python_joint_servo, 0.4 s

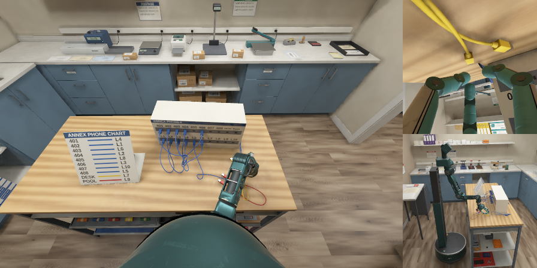R joints 25 16 84 -23 -79 -43, 556 -247 51, 72 -18 -67, 64 55 54, 20, tips 0 -8 152, 27 15 152, -14 8 152. Torso joints 816. Base. Head 0 50. Camera 107 0 807, 64 0 -77, 0 -100 0
arm.servo_j([0.438, 0.278, 1.467, -0.402, -1.384, -0.750])
arm.gripper.move(0.020)
arm.move_thumb(0.000, -0.008, 0.152)
arm.move_index(0.027, 0.015, 0.152)
arm.move_middle(-0.014, 0.008, 0.152)
torso.move(0.816)
base.move(0.000, 0.000, 0.000)
head.move(0.000, 0.872)

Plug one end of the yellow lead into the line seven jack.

arm.servo_j([0.443, 0.284, 1.426, -0.407, -1.356, -0.729])
arm.move_index(0.027, 0.016, 0.152)
